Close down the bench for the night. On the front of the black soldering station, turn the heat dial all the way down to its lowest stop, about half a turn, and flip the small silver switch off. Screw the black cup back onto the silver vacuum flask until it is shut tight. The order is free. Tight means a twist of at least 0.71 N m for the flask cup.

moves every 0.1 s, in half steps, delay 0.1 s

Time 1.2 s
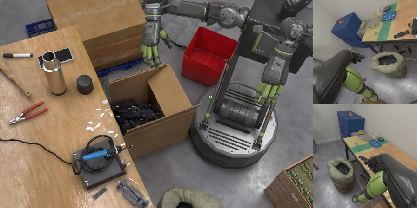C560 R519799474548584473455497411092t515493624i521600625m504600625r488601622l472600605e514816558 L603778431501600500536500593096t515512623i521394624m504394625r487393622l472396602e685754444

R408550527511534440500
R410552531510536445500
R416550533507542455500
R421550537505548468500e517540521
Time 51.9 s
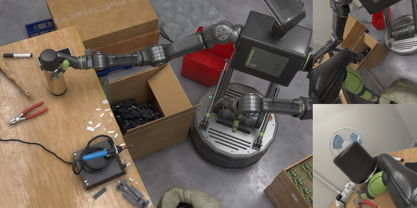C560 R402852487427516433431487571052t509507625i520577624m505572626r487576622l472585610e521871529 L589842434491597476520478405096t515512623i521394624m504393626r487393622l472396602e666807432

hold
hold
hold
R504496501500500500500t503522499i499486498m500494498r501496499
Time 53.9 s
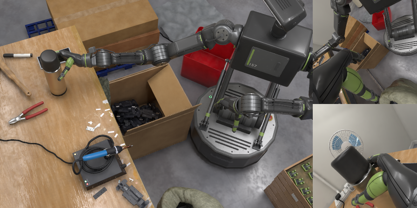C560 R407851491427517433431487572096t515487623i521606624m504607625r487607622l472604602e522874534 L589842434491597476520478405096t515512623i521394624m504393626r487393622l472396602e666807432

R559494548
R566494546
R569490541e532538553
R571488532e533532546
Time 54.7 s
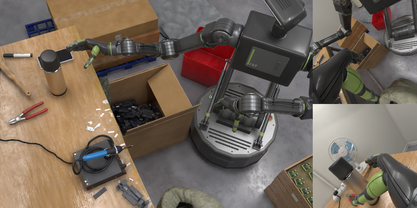C560 R433849506427517434432488572096t515487623i521606624m504607625r487607622l472604602e535890553 L589842434491597476520478405096t515512623i521394624m504393626r487393622l472396602e666807432

hold
hold
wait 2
Ri499500500m500491500r500498500
Ri497500500m500470494r500475500l501490504
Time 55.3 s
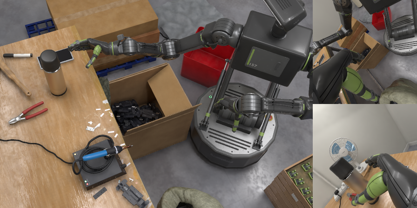C560 R434849506428516433431488571096t515487623i521606624m504606625r487607622l472604602e536891554 L589842434491597476520478405096t515512623i521394624m504393626r487393622l472396602e666807432

Ri496500500m501447474r501445484l504461505
Ri496500500m502449453r502440458l507439483
Rm503469457r502461446l505448458
Rr501487465l503474456
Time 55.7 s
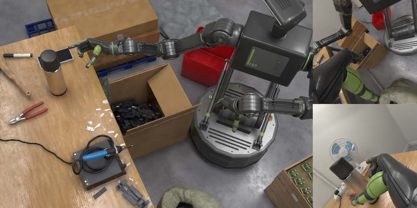C560 R434849506428516433431488571074t515487623i516606624m505548590r489545594l477551599e536891554 L589842434491597476520478405096t515512623i521394624m504393626r487393622l472396602e666807432

Rm500499492l500497475
Rm500500498r501500498l501500493
Rr501500498l501500498
Rl501500498
R504498498502500501500t500515502i499492502r500500497l500501497
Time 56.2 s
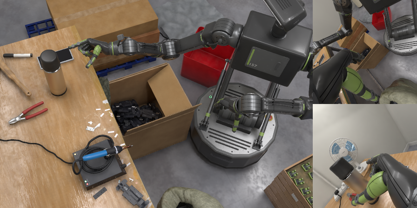C560 R434849506428516433431488571072t515487623i516606624m506544575r490540569l479538563e536891554 L589842434491597476520478405096t515512623i521394624m504393626r487393622l472396602e666807432

R512498491506498502500t500518502i499488502
R526502480512496507500t500516501i500488501
R543508465520494510500t500512500i500488500e516512512
R556512450527492514500t500513500i500489500e519514515
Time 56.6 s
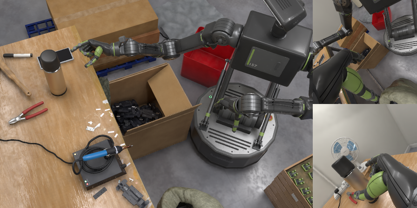C560 R437849504428518433431482570050t515504625i515594626m506544575r490540567l479539560e537892554 L589842434491597476520478405096t515512623i521394624m504393626r487393622l472396602e666807432

R569514437534492519500t500515500i500488500e522516514
R576516432537490521500t500513500i500489500
R578516432537488521500t500510500i500489500
R578518432538488519500t500507500i500488500e513508513
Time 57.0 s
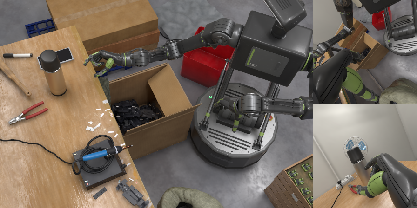C560 R451853491430525433430458558027t515519625i515580626m506544575r490540567l479539560e542895557 L589842434491597476520478405096t515512623i521394624m504393626r487393622l472396602e666807432

R577516430538488519500t500502499i500494499m500500499r500501499l500500499e504500511
R578516429537488521500t500499500i500498500e499498507
R580516430537488521500t500505499i500493499e496498502
R578518432538488519500t501518495i502480495m500500498r500500498l500500498e492496497
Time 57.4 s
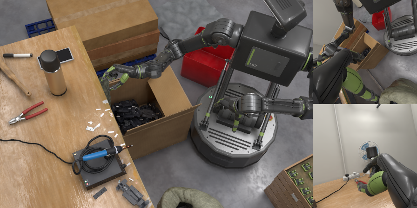C560 R468858476431533436435434536017t515524624i515571625m506544574r490540566l479539559e543896558 L589842434491597476520478405096t515512623i521394624m504393626r487393622l472396602e666807432

R577516430538488519500t499500500i500499500m500500501r500500501l500500501e487492490
R577516430538488522500t499496501i499504501m500500501r500500501e485492483
R578518432538490522500e484492475
R577518430538490519500t500497501e483492467
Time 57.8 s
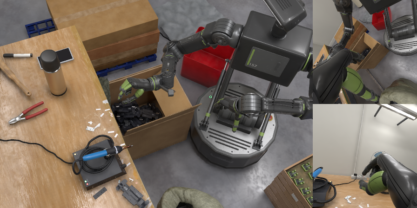C560 R487863459430541442446416505012t514528624i515566625m506544574r490540566l478539560e540895554 L589842434491597476520478405096t515512623i521394624m504393626r487393622l472396602e666807432

R574516428537488518500e486494459
R569518427538488519500e487496452
R556520424538488519500
R541520418537488518500
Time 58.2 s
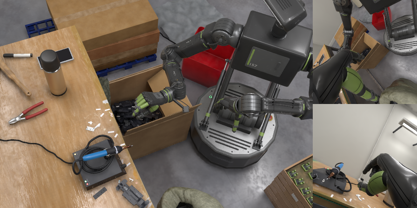C560 R501867445428546448458411479014t514526624i515567625m506544574r490541566l478539560e538894546 L589842434491597476520478405096t515512623i521394624m504393626r487393622l472396602e666807432

R527518412537488518500
R519518411538488519500
R513520414537488518500
R506520421533490516500
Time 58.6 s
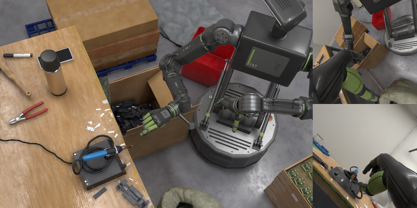C560 R507872425425549456475417451014t514526624i515567625m506544574r490541566l478539560e536892531 L589842434491597476520478405096t515512623i521394624m504393626r487393622l472396602e666807432

R494520432527490514500e492478451
R483522447520492510500e491478465
R470522464514496505500
R461522475508496503500
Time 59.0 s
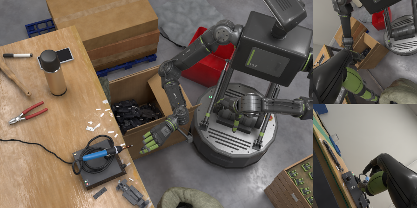C560 R506877410422549462487427433014t514526624i515567625m506544574r490541566l478539560e535888520 L589842434491597476520478405096t515512623i521394624m504393626r487393622l472396602e666807432

R461520482506496502500
R467516487506498502500
R479510491
R488506496502498501500
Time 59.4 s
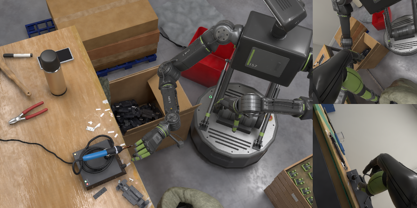C560 R498882405421549463490431428014t514526624i515567625m506544574r490541566l478539560e534886517 L589842434491597476520478405096t515512623i521394624m504393626r487393622l472396602e666807432

hold
hold
hold
hold
hold
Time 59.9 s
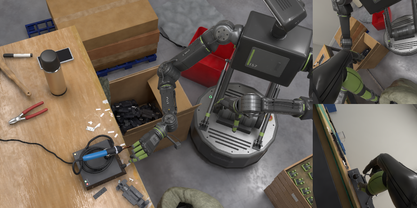C560 R496883405421549463491432428014t514526624i515567625m506544574r490541566l478539560e534885517 L589842434491597476520478405096t515512623i521394624m504393626r487393622l472396602e666807432

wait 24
R498498493
R493502487
R488504483
R485504481497498500500
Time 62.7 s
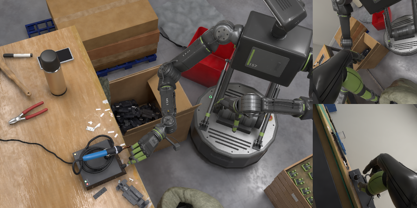C560 R495884403421549463491432427014t514526624i515567625m506544574r490541566l478539560e534885515 L589842434491597476520478405096t515512623i521394624m504393626r487393622l472396602e666807432

R485506483
R485508491500500500500
R486504495
R492502497
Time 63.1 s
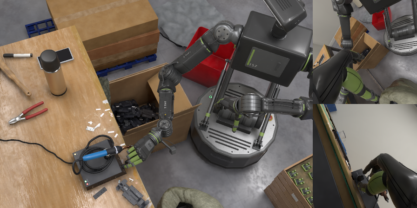C560 R491886399422549462492431428014t514526624i515567625m506544574r490541566l478539560e535885512 L589842434491597476520478405096t515512623i521394624m504393626r487393622l472396602e666807432

hold
R500498500
R502496501
hold
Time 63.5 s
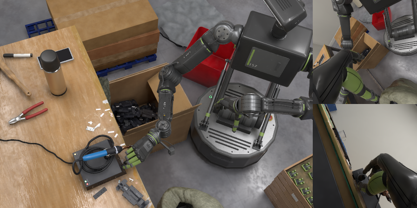C560 R490887399422549462492431428014t514526624i515567625m506544574r490541566l478539560e536885512 L589842434491597476520478405096t515512623i521394624m504393626r487393622l472396602e666807432

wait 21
Rt500504500i500497500
Rt500506500i500496500
Ri500496500
Rt500505500i500496500
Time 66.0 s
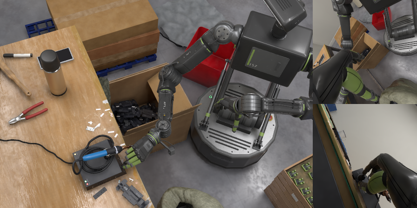C560 R490887399422549462492431428008t515530624i515564625m506544574r490541566l478539560e536885512 L589842434491597476520478405096t515512623i521394624m504393626r487393622l472396602e666807432

Rt500504500i500496500
Rt500504500i500495500
Rt500502499i500498499
Rt501508497i501492497m500500498r500500498l501500498
Rt502515495i503486495m500500497r500500497
Rt502516494i503484494l501500497
Rm500500497r500500497l501500497
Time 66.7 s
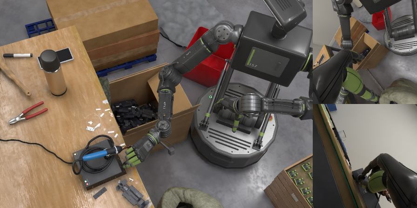C560 R490887399422549462492431428002t515535624i516560625m506544572r490541564l479539558e536885512 L589842434491597476520478405096t515512623i521394624m504393626r487393622l472396602e666807432

R503496500509492507500i502484494m500500497r500500497
R504496501522484514500m500500497r500500497l500500498
R504494501540476521500t502516495m500500497r500500497l500500498
R504492498558470527500
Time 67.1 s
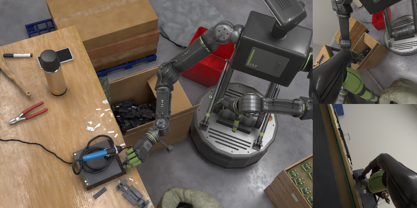C560 R490887399421548462503440420002t515535624i516560625m506544569r490540561l479539555e533882513 L589842434491597476520478405096t515512623i521394624m504393626r487393622l472396602e666807432

R504492498569466528500m500500497r500500497l500501498
R504494501575466530500
R504494501574464529500t501518494i502487495m500500497r500501498l500501498
R504496501569460528500
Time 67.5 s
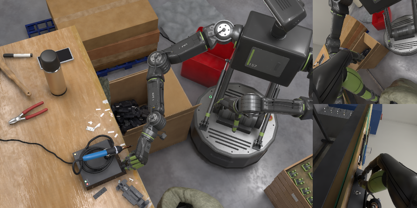C560 R490887398419548467534493406002t516534624i516559625m506544566r491540558l479540553e521862514 L589842434491597476520478405096t515512623i521394624m504393626r487393622l472396602e666807432

R505494504566456526500
R505494504564456519500m500501498r499501499l500501499e505430461
R504494501562458518500t501516494i503484494
R507494501561462519500
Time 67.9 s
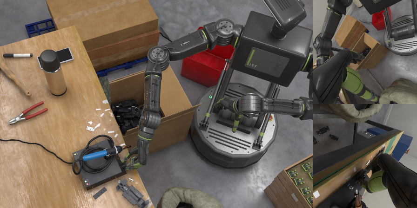C560 R490887399420549466557544430002t516535624i516561625m507545563r490541557l478541551e520844507 L589842434491597476520478405096t515512623i521394624m504393626r487393622l472396602e666807432

R508496499558466520500t500515495r500501499
R509496502537478514500
R509496502
R507496501503500500500
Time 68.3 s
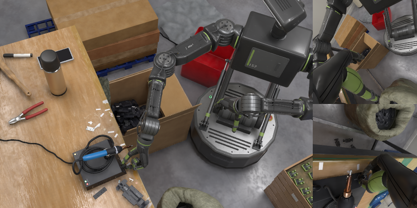C560 R490886399421551466561570462002t515535624i516560625m507545562r490542556l478541551e526839495 L589842434491597476520478405096t515512623i521394624m504393626r487393622l472396602e666807432

hold
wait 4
R506496502t501511496i502488496
R503496502t500504499i500496499
R503496502494502498500t500499500i500501500
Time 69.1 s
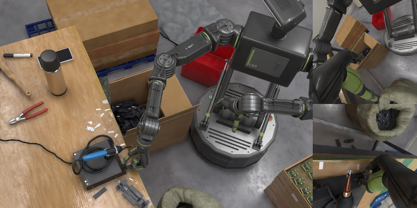C560 R490886399421552467561570463002t515535624i516561625m507545562r490542556l478541551e526838494 L589842434491597476520478405096t515512623i521394624m504393626r487393622l472396602e666807432

R503496502485508493500t500496500i500503500
R502496501463520486500t500495500i500504500
R502498501443532481500t500493500i500505500m500499505r500500503l500500503
R502500504436540478500i499503500m500499506r500499504l500499503e472548562
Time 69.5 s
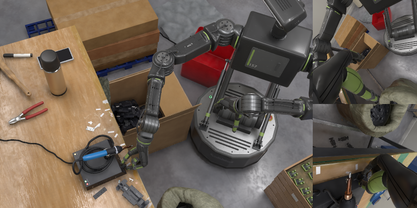C560 R490886399421551466561560449007t515532624i516564625m507545562r490542556l478541551e523840499 L589842434491597476520478405096t515512623i521394624m504393626r487393622l472396602e666807432

R504500501433544479500m500500506r500498507l501498506e488580551
R502500501430546476500m500501504r500500504e501592541
R500498503428546472500m500501504r500500504l500500503
R502496501425542470500m500500502r500500502l500500502
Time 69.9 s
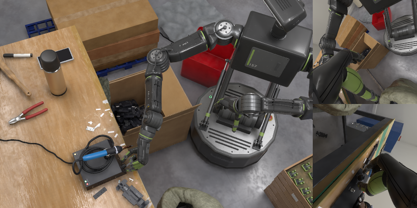C560 R490887399419549467545514412014t515527624i515567625m507545569r490541562l479540557e520855511 L589842434491597476520478405096t515512623i521394624m504393626r487393622l472396602e666807432

R504498501422536470500m500500502r500500502l500500502
R502500504426532471500m500500502r500500502
R499502504437532474500r500499501
R500504503450528479500m499500501r500499501
